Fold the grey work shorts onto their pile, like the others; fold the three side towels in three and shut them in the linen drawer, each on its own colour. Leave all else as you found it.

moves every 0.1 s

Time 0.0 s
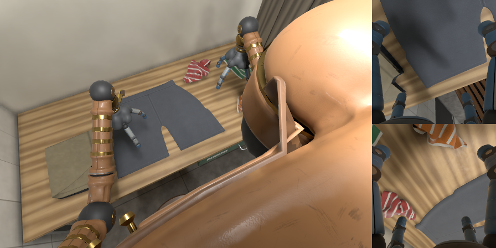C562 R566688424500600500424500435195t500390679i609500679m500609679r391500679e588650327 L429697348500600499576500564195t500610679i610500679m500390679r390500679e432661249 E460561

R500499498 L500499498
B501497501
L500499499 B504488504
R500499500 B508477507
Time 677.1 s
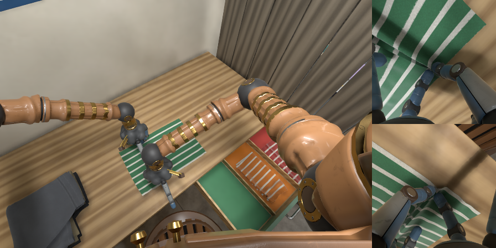C557 R472724314500600500411500455001t500490680i646500658m501511679r354500657e561619353 L438724362500600501410500456002t500507679i642500661m500486680r354500658e374589311 E485557

Rt500505499m499497499 Lt500496497i502500498m500510495r503500503
Rt500507496i498500502m499491496r503500503 L500502499t500493496i497500502m500514493r508500506
R501503499t500509494i494500505m499486493r508500506 Li493500505
Rt500510494i490500508 Li493500505r508500506
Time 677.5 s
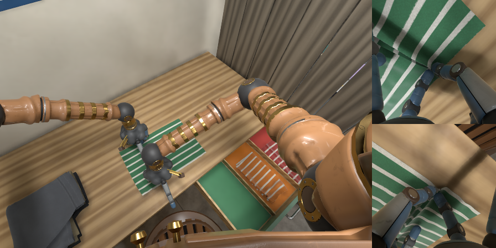C557 R472724314500600500411500455000t500491680i644500660m501511680r357500660e561618353 L438724362500600501410500456001t500507678i635500667m500486679r361500663e373589310 E485557

Rm499486492r508500506 Li496500503m500514493r508500506
R501499500t500511494i492500506r508500506 L500499499r508500505
R501495500i492500506m499485492r508500505 L500495500t500492495i501500499m500515492r508500505
R501490499i492500505r508500505 L501490500r508500505
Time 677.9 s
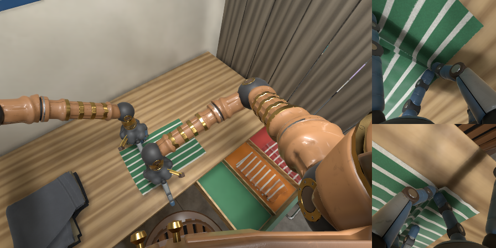C557 R472723314500600500411500455000t500491680i633500668m501511679r368500668e561618353 L438723361500600501410500456001t500507679i628500671m500487680r371500669e373589310 E485557

R501487499i492500505r508500505 L502486499t500492495r508500505
R502485498i493500504r508500505 L501484498i503500498r509500505
R502485498i493500504r508500504 L501485498r509500504
R501488499r509500504 L501488498
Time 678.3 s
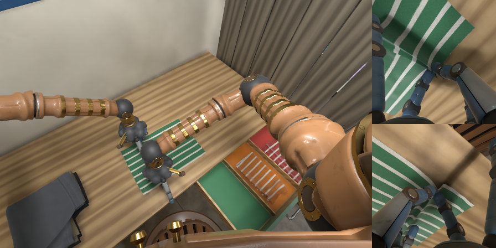C557 R472717313500600500411500455000t500491680i624500674m501511680r378500674e562615355 L438717361500600501410500456001t500507679i625500673m500487679r381500675e372585310 E485557

R500492500i496500502r507500503 L500491499e500494502
R500495500i497500501 L500495499e502496502
Lr501500501
Ri497500501r501500501
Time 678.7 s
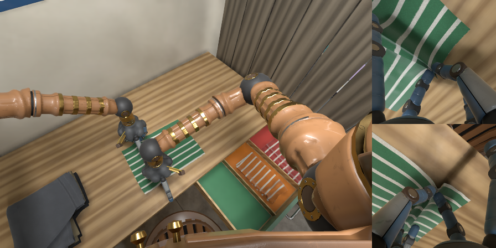C557 R472715313500600500411500455000t500491680i619500676m501511680r384500676e562615355 L438715361500600501410500456001t500507679i626500673m500487679r384500676e371583310 E485557

Ri496500501
Ri497500501
hold
hold
R502494500 L502494500
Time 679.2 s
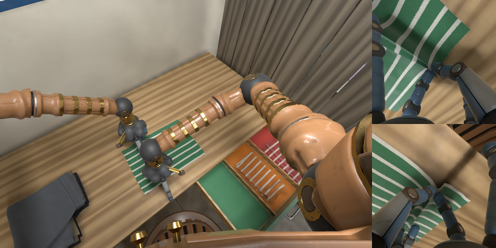C557 R472716313500600500411500455000t500491680i615500677m501511680r385500677e562615355 L438716361500600501410500456001t500507679i626500673m500487679r385500677e371583310 E485557

R504488500 L503488500
R507482501 L503482501
R509478501 L504478502
R509476500500499500500 L506475502e501485504
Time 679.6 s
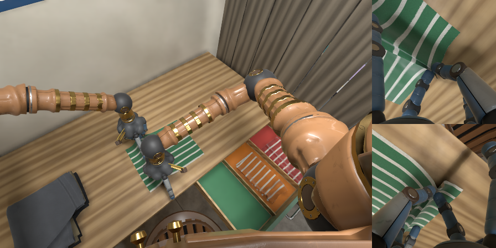C557 R475708314500600500411500455000t500491680i615500677m501511680r385500677e566611357 L439708362500600501410500456001t500507679i626500673m500487679r385500677e370579310 E485557

R508477500e505485507 L509475501e503485505
R509476500 L509476503499499500500e503487504
R510475501 L509476503e503488504
R510477502 L510475503e503487504
